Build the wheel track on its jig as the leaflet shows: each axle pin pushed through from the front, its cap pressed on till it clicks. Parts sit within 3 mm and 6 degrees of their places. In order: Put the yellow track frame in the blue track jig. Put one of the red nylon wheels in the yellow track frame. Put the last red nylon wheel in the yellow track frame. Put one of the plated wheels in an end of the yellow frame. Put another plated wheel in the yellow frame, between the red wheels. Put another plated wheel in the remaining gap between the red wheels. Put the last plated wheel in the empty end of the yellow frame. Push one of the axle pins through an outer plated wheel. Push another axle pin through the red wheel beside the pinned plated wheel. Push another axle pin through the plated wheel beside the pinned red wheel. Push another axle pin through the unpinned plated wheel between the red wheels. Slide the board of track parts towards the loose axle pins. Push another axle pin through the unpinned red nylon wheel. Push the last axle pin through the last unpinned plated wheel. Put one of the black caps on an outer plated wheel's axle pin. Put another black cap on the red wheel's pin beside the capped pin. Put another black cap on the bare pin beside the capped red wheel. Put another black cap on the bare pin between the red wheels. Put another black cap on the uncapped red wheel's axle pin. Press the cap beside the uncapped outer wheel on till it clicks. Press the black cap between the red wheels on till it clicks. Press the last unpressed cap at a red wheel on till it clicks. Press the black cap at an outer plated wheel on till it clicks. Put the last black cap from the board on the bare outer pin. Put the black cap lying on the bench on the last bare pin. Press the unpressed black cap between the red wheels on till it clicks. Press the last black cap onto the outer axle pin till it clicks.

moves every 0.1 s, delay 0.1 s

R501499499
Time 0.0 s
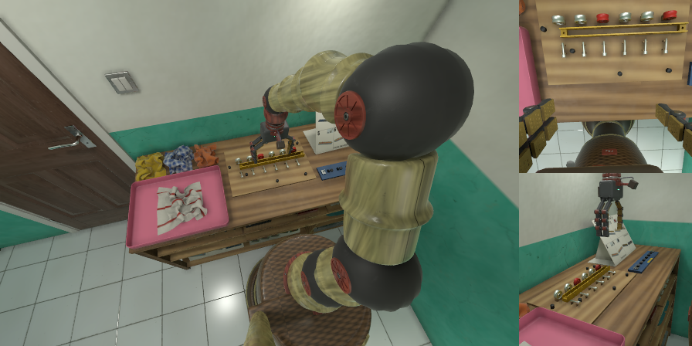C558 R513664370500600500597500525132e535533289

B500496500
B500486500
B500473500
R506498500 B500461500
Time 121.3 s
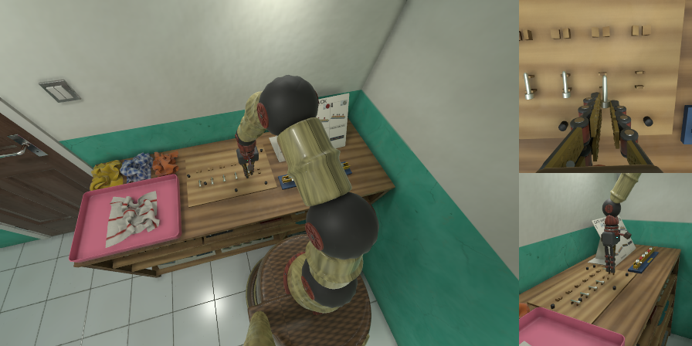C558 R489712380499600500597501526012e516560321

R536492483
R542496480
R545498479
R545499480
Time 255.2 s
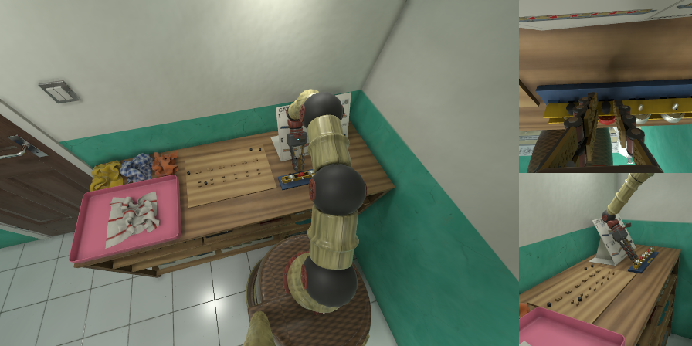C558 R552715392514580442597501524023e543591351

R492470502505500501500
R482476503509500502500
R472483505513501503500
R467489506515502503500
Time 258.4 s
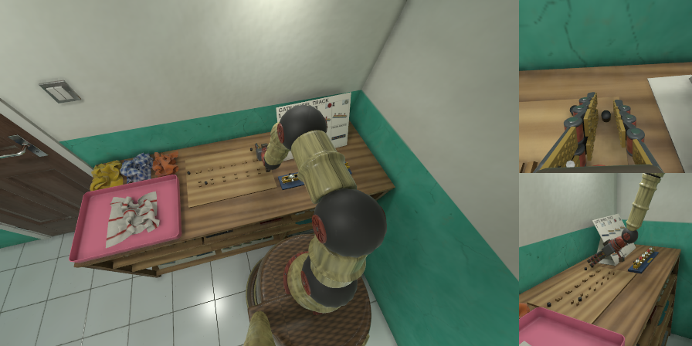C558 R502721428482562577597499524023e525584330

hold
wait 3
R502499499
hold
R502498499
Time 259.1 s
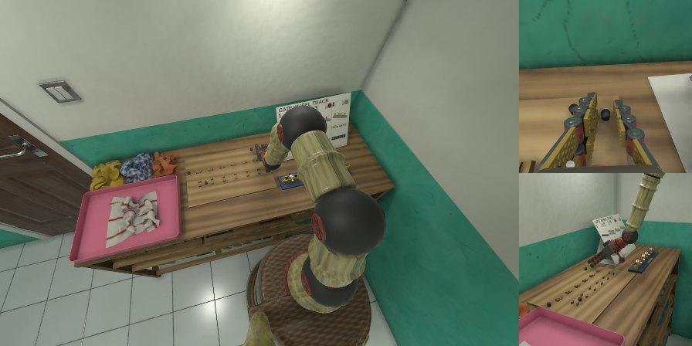C558 R502722428482562577597499524023e526585330

hold
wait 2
R501499500
R501500499
R500500499
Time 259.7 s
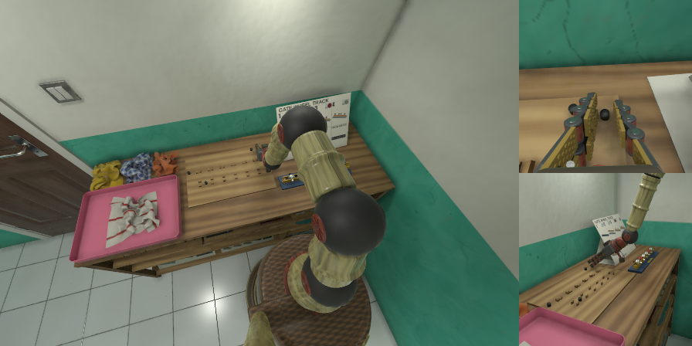C558 R502722428482562577597499524023e526585330

R500500499
hold
R501499499
hold
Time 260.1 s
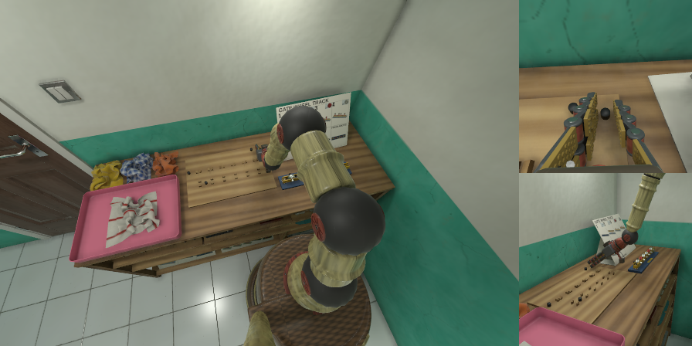C558 R502723427482562577597499524023e525585330

R501499500
R501499500
hold
R501499499
hold
R501499499
R501500499
hold
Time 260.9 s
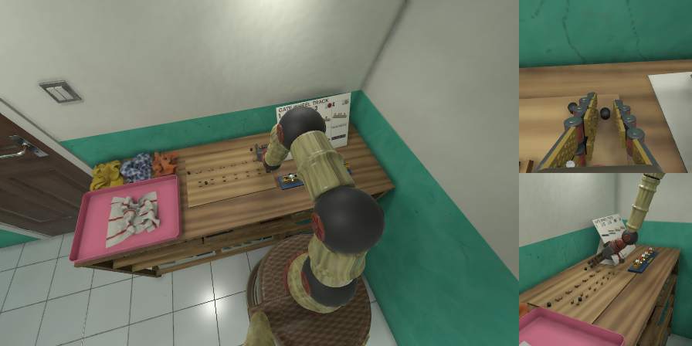C558 R502723428482562577597499524023e525586331

hold
R501498499
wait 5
R501498499500500500488
hold
hold
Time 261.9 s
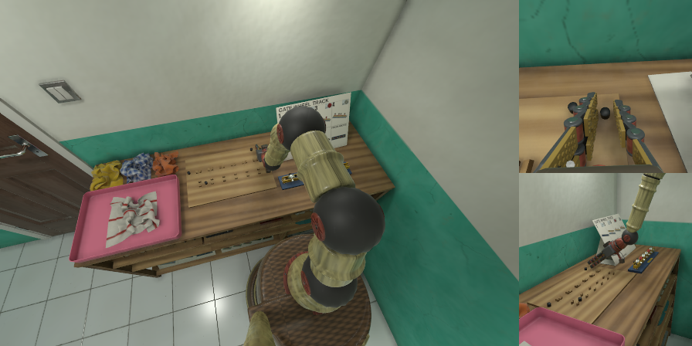C558 R502723427482562576597499524023e525585330

hold
hold
hold
hold
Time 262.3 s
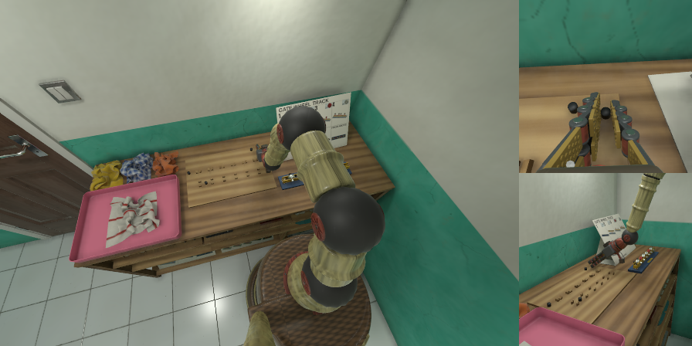C558 R502723427482562577597499524014e525585330

hold
R501499499500500500496
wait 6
R502494499
R502489497498500500500
R502483496497500500500
R503479494496500499500
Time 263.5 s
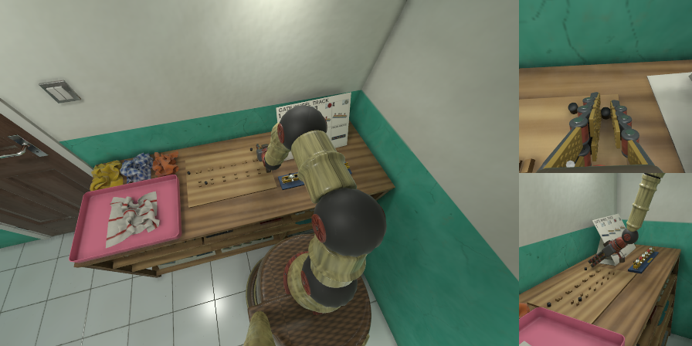C558 R502721427482563575597500524014e526582328

R504474494495500499500
R505472492493501498500
R506476490490501498500
R507481488487501497500
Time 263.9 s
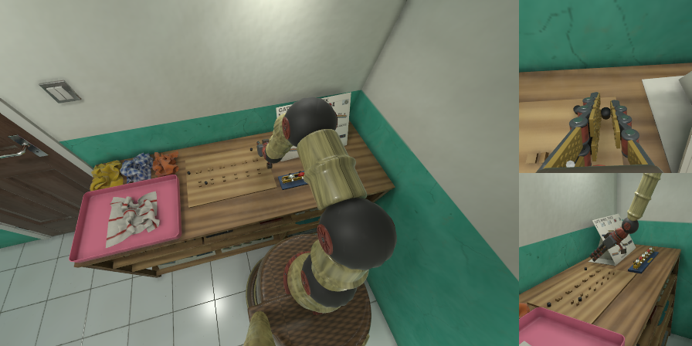C558 R504711424484570570597499523014e528570322

R508487486485500497500
R508491485484500497500
R509493484484501496500
R508493484484501496500
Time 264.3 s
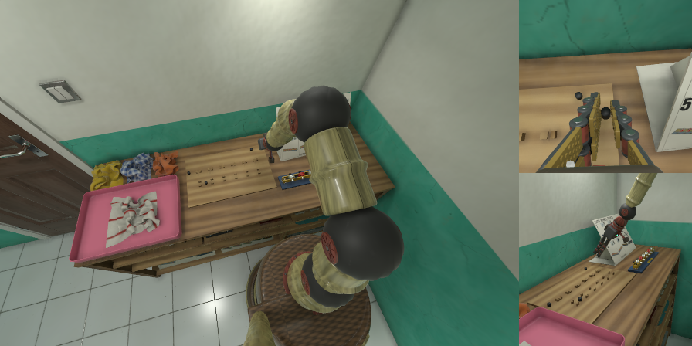C558 R507706418488584553597500523014e529563319

R508493484484501497500
R508493484484501497500
R508492485484500496500
R508493484483500496500
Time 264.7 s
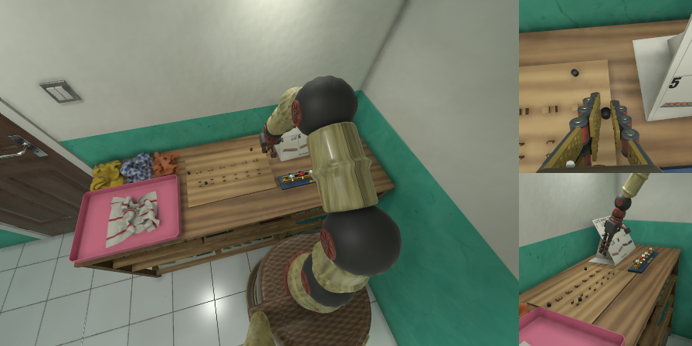C558 R510703411493594532598500521014e530559320

R508493483483501497500
R509493484484501497500
R514494484484500497500
R521496484484500496500
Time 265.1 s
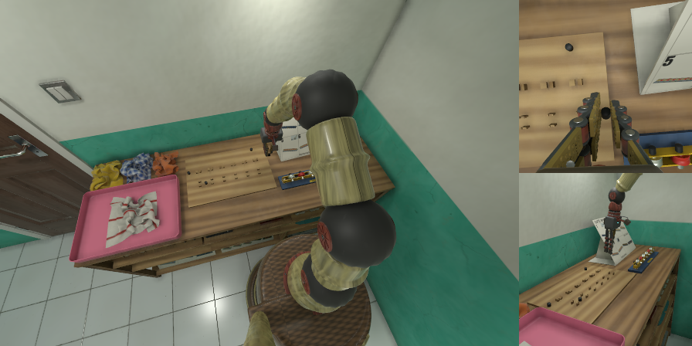C558 R514701404498600509598500521014e530559323

R529497484484500496500
R534498485484499496500
R537499485484498497500
R538499486484498496500
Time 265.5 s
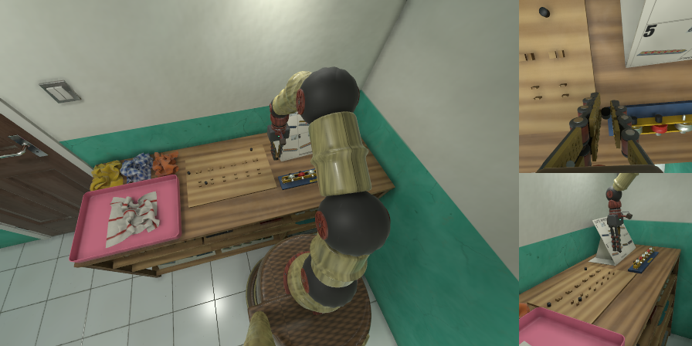C558 R526700397503599486598500522014e535562329

R538499485483499496500
R537500486484499496500
R538503491485498496500
R540504498486498496500
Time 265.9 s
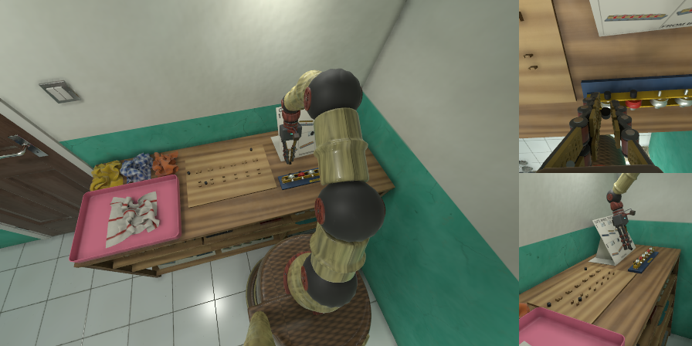C558 R541700391508593463597501523014e540569337

R541508507488499496500
R539511513489500497500
R534514514491500497500
R528516512493500497500
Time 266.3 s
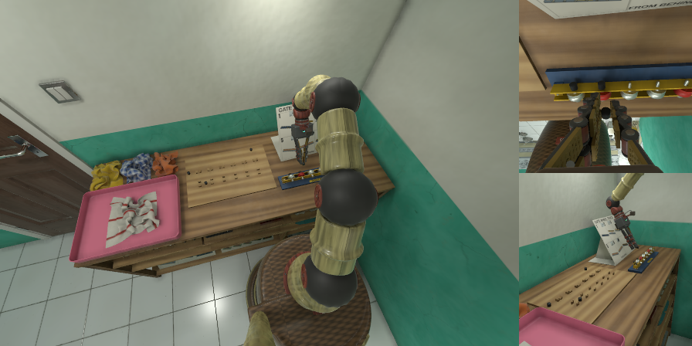C558 R558704395511584447597502524014e547583349

R518519507496499498500
R509522503498499499500
R503521501499499499500
R501519500499500499500
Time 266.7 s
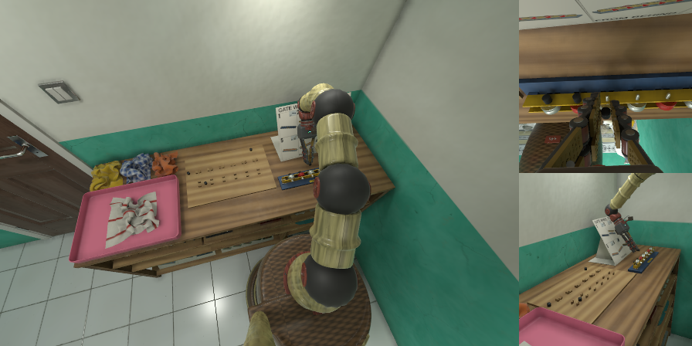C558 R565713398513580441597502524014e549594354

R501516498
R501513497
R500507498
R500503498
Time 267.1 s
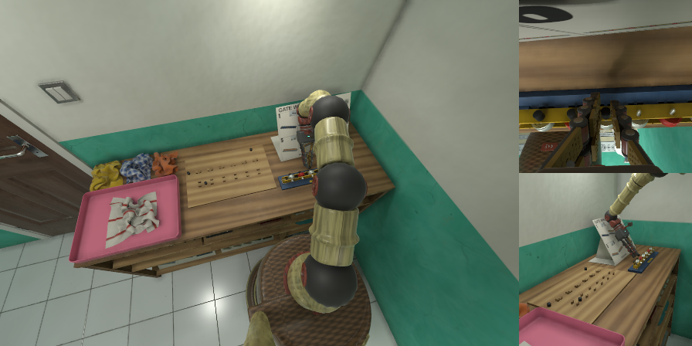C558 R566720397514579441597501524014e550599356

hold
hold
R499499499
hold
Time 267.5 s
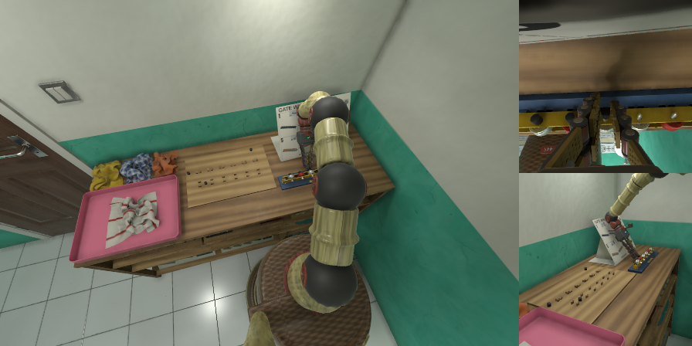C558 R566721397514580441597501524014e550599356

hold
hold
R499497498
R498497498
hold
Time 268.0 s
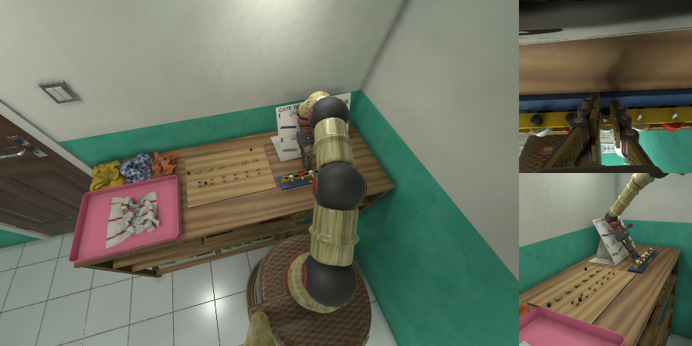C558 R565721397514580441597501524014e550599356

hold
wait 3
R500498498
R500498497
R500498496
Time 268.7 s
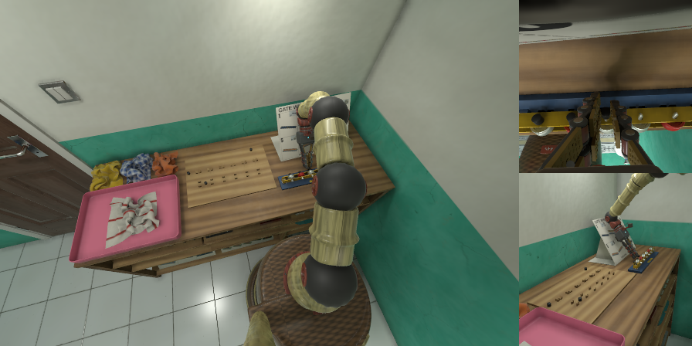C558 R565721397514580441597501524014e550599356

hold
R500498497
R500498497
R500498496
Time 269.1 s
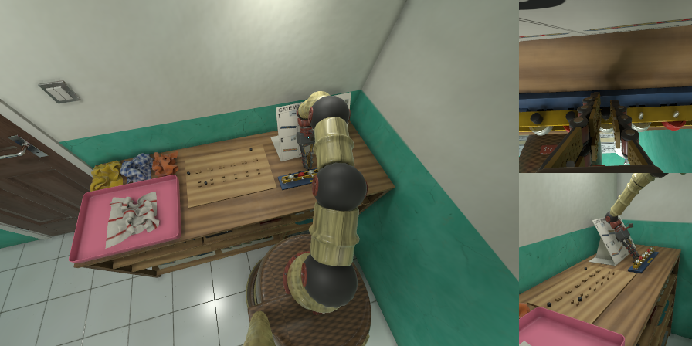C558 R566721396514580441597501524014e550598356

hold
R500498497
R500498496
R500498496
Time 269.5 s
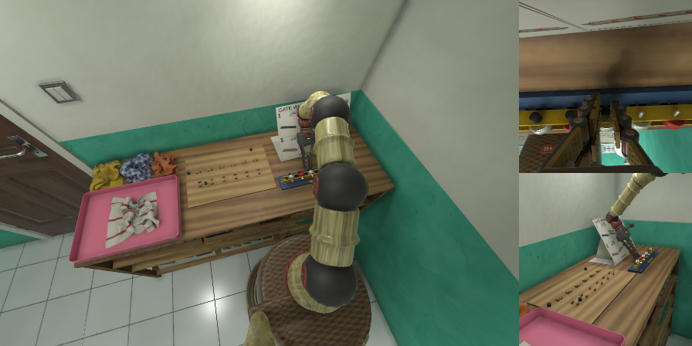C558 R566720395514580441597501524014e550597355

R500498496
hold
R500499497
R500498497
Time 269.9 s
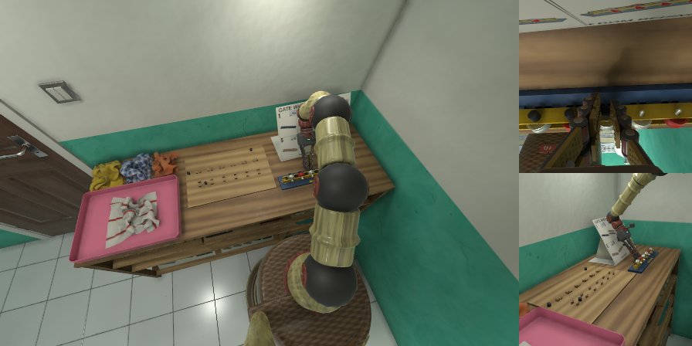C558 R566720394514580441597501524014e550597355

hold
R499498498
hold
hold
